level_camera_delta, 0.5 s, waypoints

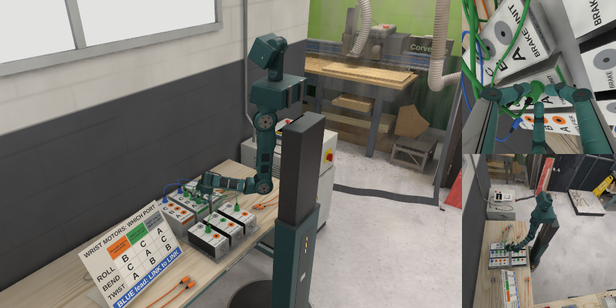R -186 1110 1536, -30 92 25, -20 20 -96, 30, tips 0 -25 152, 17 10 150, -22 13 153. Base. Camera 1252, -1 48 88, 100 2 0

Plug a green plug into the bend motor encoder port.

R501486499500500500504t500500500i503502501m500500500 B500500500
